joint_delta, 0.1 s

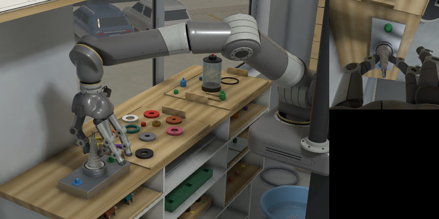R joints -83 52 -55 69 13 94 174, 452 538 104, 0 0 -100, -99 -16 0, 22, tips 0 -24 176, 30 94 176, 0 22 178, -30 106 172. Torso joints 665. Base. Camera -487 1555 812, 52 -76 -39, -82 -57 1

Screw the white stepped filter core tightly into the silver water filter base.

R479528442500539528500485t500507498i500501500m500487496r500502499 B500500500
